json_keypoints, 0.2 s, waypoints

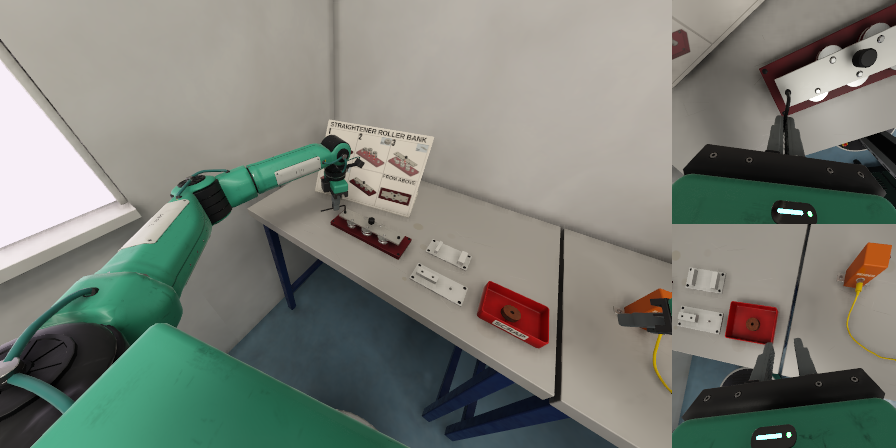R 479 -398 192, 44 4 -90, 9 -100 0, 30. L 714 263 84, 1 0 -100, -75 -66 -1, 4. Base. Camera 132 29 580, 68 27 -68, 37 -93 0
{"right": {"points": [426.6, -402.7, 299.6, 477.3, -372.9, 192.1, 481.6, -422.4, 191.9]}, "left": {"points": [713.0, 262.4, 204.1, 705.1, 254.7, 84.0, 723.0, 270.3, 84.2]}, "base": [0.0, 0.0, 0.000]}

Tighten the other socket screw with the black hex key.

{"right": {"points": [426.1, -402.7, 299.7, 477.1, -372.9, 192.3, 481.3, -422.4, 192.1]}, "left": {"points": [717.1, 264.8, 203.3, 709.5, 260.3, 83.2, 726.1, 271.5, 83.4]}, "base": [0.0, 0.1, 0.000]}
